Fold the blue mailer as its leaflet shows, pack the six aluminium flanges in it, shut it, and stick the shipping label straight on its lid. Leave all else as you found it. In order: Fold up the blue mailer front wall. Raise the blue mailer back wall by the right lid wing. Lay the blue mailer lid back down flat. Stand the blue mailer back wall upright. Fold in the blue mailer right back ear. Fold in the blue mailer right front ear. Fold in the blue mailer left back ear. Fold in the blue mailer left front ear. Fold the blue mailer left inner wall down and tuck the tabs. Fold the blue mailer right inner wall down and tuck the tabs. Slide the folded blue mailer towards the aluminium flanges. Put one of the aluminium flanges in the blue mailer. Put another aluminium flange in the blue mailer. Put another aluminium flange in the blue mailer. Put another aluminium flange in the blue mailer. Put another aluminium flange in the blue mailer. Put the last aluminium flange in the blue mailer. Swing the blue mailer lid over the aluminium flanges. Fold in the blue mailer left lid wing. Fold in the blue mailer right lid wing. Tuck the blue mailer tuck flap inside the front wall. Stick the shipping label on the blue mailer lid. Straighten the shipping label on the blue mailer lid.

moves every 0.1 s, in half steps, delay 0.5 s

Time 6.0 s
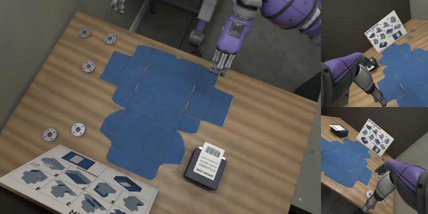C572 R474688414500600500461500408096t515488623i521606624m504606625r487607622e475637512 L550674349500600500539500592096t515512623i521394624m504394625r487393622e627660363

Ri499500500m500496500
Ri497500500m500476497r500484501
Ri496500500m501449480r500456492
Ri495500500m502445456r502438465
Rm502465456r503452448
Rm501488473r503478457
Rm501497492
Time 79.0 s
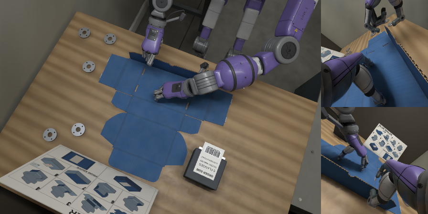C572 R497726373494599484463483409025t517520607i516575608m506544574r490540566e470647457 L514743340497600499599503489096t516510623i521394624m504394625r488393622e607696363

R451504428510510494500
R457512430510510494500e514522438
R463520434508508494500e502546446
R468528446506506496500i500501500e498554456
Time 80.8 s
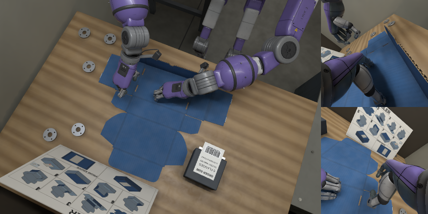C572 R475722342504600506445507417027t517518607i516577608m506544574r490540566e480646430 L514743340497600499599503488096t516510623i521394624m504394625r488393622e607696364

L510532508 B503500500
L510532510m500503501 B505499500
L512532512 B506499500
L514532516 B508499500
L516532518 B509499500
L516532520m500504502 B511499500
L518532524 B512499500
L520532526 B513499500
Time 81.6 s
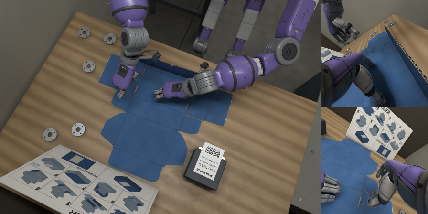C572 R474722341504600506445507417027t517518607i516577608m506544574r490540566e479646429 L514743340497600499599502489096t516510623i521394624m504393625r488393622e607696362

L520532526 B514498500
L522532528m501504502 B516498500
L522532528 B516498500
L522532530 B516498500
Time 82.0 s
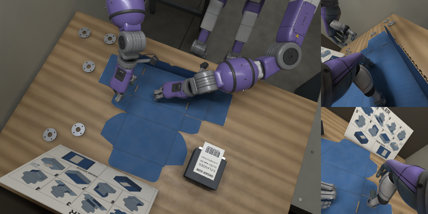C572 R472722337504600506445507417027t517518607i516577608m506544574r490540566e477646426 L515743341498600499599502489096t516510623i521394624m504393625r488393622e609698359

L522532530 B516498500
L522532530 B516498501
L522532530 B516498501
L522532530m499504503 B516498500
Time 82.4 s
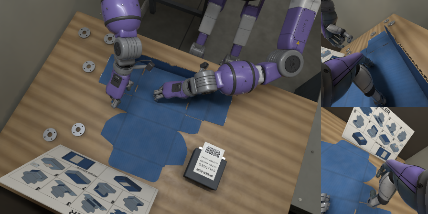C572 R469722332504600506445507417027t517518607i516577608m506544574r490540566e474646421 L514743340498600499599502489096t516510623i521394624m504394625r488393622e611700353

L522532528 B516499500
L522532528 B515499500
L522532526m499503502 B514498500
L520532522 B513498500
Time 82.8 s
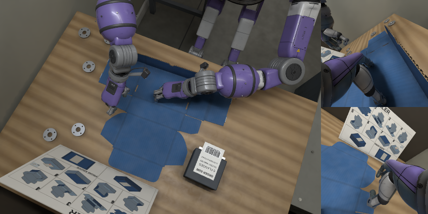C572 R466722325504600506445507417027t517518607i516577608m506544574r490540566e471646414 L514743340497600499599502489096t517511623i521394624m505394625r488393622e612702347

L518532522e510508500 B512499500
L516532520 B511499500
L516532516m498503501 B509499500
R498500498 L514532514t501497500 B508499500
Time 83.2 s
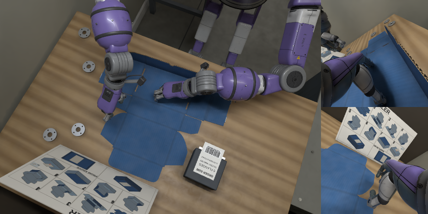C572 R463722319504600506445507417027t517518607i516577608m506544574r490540566e467646408 L515743340497600499599503488096t517510623i521394624m505393626r488393622e613704341

L512532510 B506499500
L510532506 B505499500
L508532504m498504502
hold
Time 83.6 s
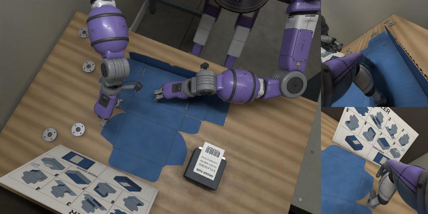C572 R460722315504600506445507417027t517518607i516577608m506544574r490540566e465646404 L514743340497600499599503488096t517510623i521394624m505394626r488393622e613704336

hold
L506530498
hold
hold
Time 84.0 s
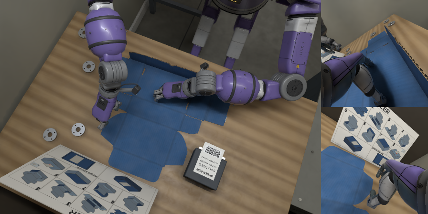C572 R459722313504600506445507417027t517518607i516577608m506544574r490540566e463646401 L514743340497600499599503488096t517511622i521394624m504394625r488393622e613705334

hold
Lt501497501
hold
hold
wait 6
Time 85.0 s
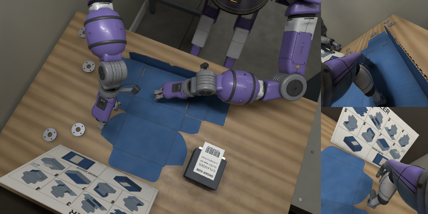C572 R459722313504600506445507417027t517518607i516577608m506544574r490540566e463646401 L514743340497600499599503488096t517511622i521394624m504394625r488393622e613705334

hold
Lt500497501
hold
hold
hold
L506530498
hold
hold
hold
hold
Lm499504503
hold
hold
Lm499504502
hold
hold
hold
Lt500497500m499504501
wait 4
Lt499497501
hold
hold
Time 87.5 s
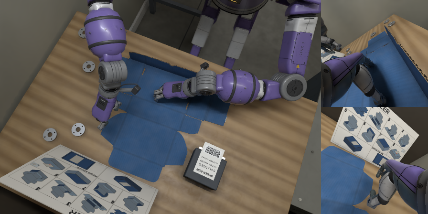C572 R459722313504600506445507417027t517518607i516577608m506544574r490540566e463646401 L515743340497600499599503488096t516510622i521394624m504393625r488393622e613705334

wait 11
Lm500504503
hold
hold
R492510486
R484520472502502498500 Lt498497501
R480532458504502498500 Lm499505502
R476538454504502498500
R480538458504502498500e520548458 Lm499504501
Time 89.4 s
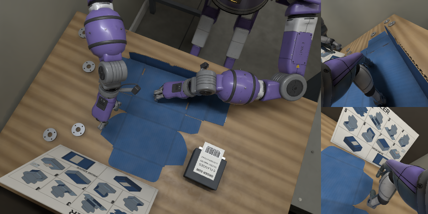C572 R459722313504600506445507417027t517518607i516577608m506544574r490540566e463646401 L515743340497600499599503489096t516510623i521394624m504393626r488393622e613705334

R486534464502502498500e510568474 L506530498e496506504
R492534470502502498500e504590486 Lt498496500
R490534480e504600496
R490534496502502498500e502582502 L506528498
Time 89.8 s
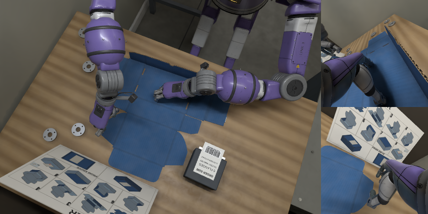C572 R456726307505600508444510418027t517518607i516577608m506544574r490540566e466650396 L514743340497600499599503489096t516510623i521394624m504394626r488393622e613705334

R488512500
Lm499505502
hold
hold
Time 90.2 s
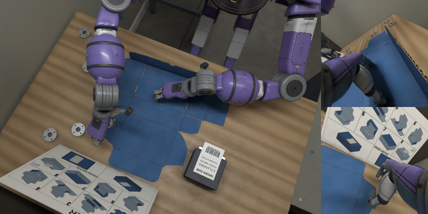C572 R454733300507599510443513419027t517518607i516577608m506544574r490540566e469664389 L514743340497600500599503489096t516511623i521394624m504394625r488393622e613705334

hold
hold
hold
hold
R498504498 Lm499506503
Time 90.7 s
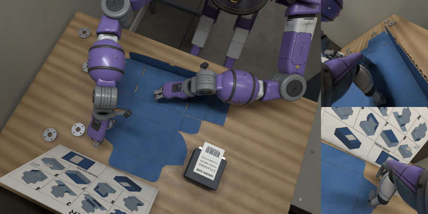C572 R453736300508599510443513419027t517518607i516577608m506544574r490540566e469674389 L515743340498600500599502489096t516510622i521394624m504393625r488393622e613705334

R498506498
R500510498 Lt498496501
R500512498
R500512500
R500510500 Lt497496501
R500508500
R498506498
Lm500505502
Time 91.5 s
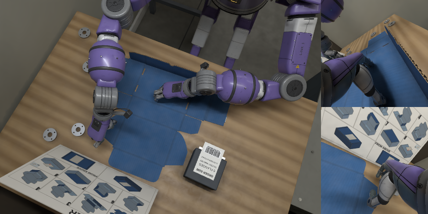C572 R453737300508599510443513419027t517518607i516577608m506544574r490540566e469674389 L514743341497600500599503489096t516511622i521394624m504394626r488393622e613705334

hold
hold
Lm500505501
hold
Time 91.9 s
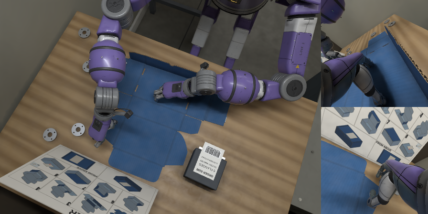C572 R453738301508599510443513419027t517518607i516577608m506544574r490540566e469675389 L514743341497600500599503489096t515511622i521394624m504394626r488393622e613706334

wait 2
R502502500
R504502502e496490504 Lm499505502
R504502504
R504502504
R502504504e496488502
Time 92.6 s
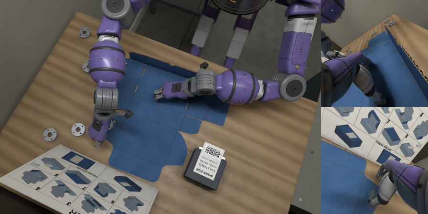C572 R453738300508599510443513419027t517518607i516577608m506544574r490540566e469675389 L514743341498600500599502489096t515511623i521394624m504394625r488393622e613705334

R502502504502502500500
R504502504
R504502506e496488504
R502502506 Lm500505503
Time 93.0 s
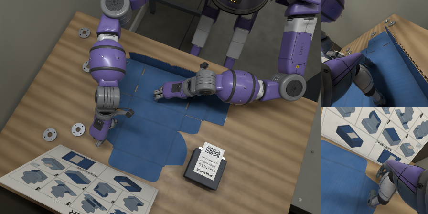C572 R454738301508599510443513419027t517518607i516577608m506544574r490540566e468674390 L514743341498600500599502489096t515510623i521394624m504394625r488393622e613705334

R502502504e498486502
R502504502
L506530498
hold
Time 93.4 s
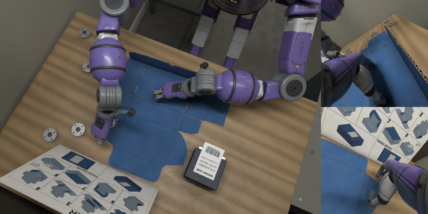C572 R455738303508599511442513420027t517518607i516577608m506544574r490540566e468672391 L514743341498600500599502489096t515510623i521394624m504393625r488393622e613705334

hold
Lm500505502
hold
hold
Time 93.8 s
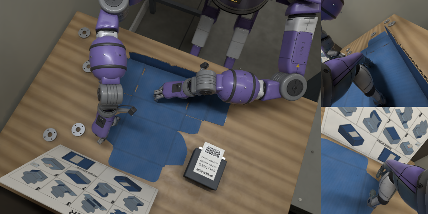C572 R456738304508599511442513420027t517518607i516577608m506544574r490540566e467669391 L514743341497600500599503489096t515510623i521394624m504394626r488393622e613705334

hold
hold
hold
hold
Lm500505501
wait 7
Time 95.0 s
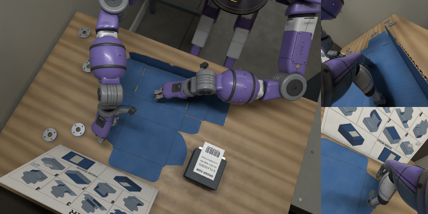C572 R456738304508599511442513420027t517518607i516577608m506544574r490540566e467669391 L514743341498600499599502489096t515510623i521394624m504393625r488393622e613705334

hold
Lm500505503
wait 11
Lm500505502
hold
hold
hold
hold
Lm499505501
hold
Lt498496501
R500496504 Lm500505502
R502482516500496500500
R502464534498494502500e470462542
R502448554496492504500
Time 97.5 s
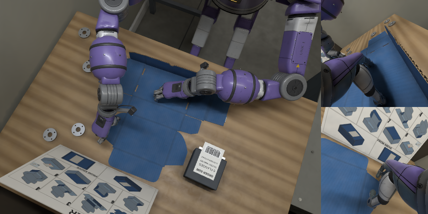C572 R456738304508599511442513420027t517518607i516577608m506544574r490540566e467669391 L514743341497600499599503489096t515510623i521394624m504394625r488393622e613705334

R503440568494488502500
R501438574494488502500 L506528498
R501446578496488502500
R499450580496486502500 Lm500505503
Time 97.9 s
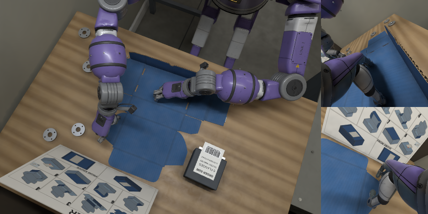C572 R456735306507599511443513419027t517518607i516577608m506544574r490540566e464665396 L514743341498600500599502489096t515510623i521394624m504394625r488393622e613705334

R497452584496486502500
R493458586496486502500
R491464582496488502500 Lt498497500
R493472574498488500500
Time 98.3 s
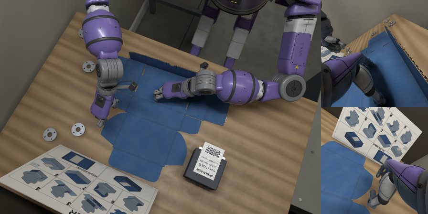C572 R457724319504600506449508415027t517518607i516577608m506544574r490540566e457659410 L514743341498600500599502489096t515510623i521394624m504393625r488393622e613706334

R496478562498490500500
R494486546500494500500 Lm500506502
R494492530500496500500
R494498512
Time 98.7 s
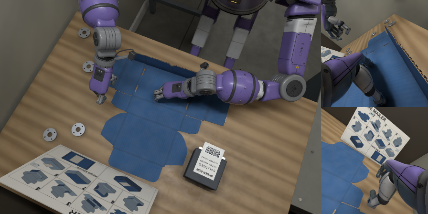C572 R456714337501600502457502410027t517518607i516577608m506544574r490540566e452657431 L515743341497600500599503489096t515510623i521394624m504393626r488393622e613706334

hold
hold
hold
Lm500506501
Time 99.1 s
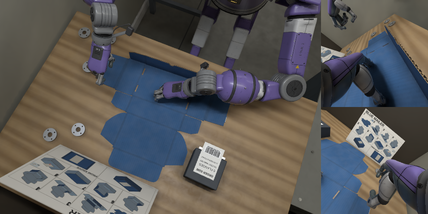C572 R455708350500600500463500407027t517518607i516577608m506544574r490540566e452660447 L515743340497600500599503489096t515510622i521394624m504393626r488393622e613706334

hold
Lt499496501
hold
hold
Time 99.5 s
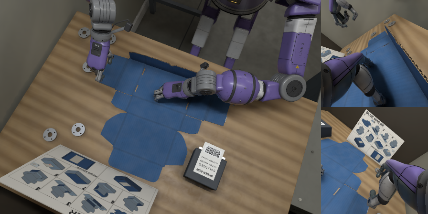C572 R455708352500600500464500407027t517518607i516577608m506544574r490540566e452660450 L515743340497600500599503489096t515510622i521394624m504393626r488393622e613706334

hold
Lm500506503
hold
R496500500
R492500504500502502500
R488498506
R484498508502504502500e502494508 Lm499506502
R480498510502506502500
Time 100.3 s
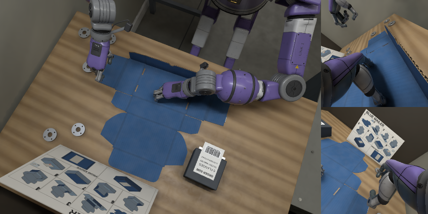C572 R455708352500600500464500407027t517518607i516577608m506544574r490540566e452660449 L514743340498600499599502489096t515510622i521394624m504393625r488393622e613706334

R480498512500506502500
R478498516502506502500e504496516
R476496516502506502500
R474496516500508502500
